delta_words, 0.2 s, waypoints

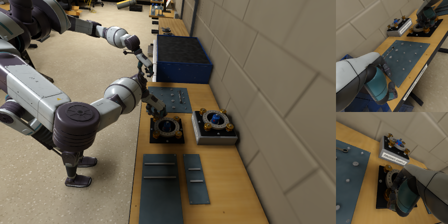R -11 701 731, 0 100 0, 93 0 -36, 3, tips 24 40 133, 27 72 136, 9 55 81. L -116 650 1125, 0 100 0, -93 0 37, 9, tips 24 -37 133, 27 -79 135, 8 -54 93. Base. Camera 1554, 6 66 75, 100 -8 0

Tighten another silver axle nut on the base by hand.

R right 2 near 1 ccw 27 open 4t500498500i499503500m500500500 L near 1 tipaway 0 close 1t500501500i500500500m500500500
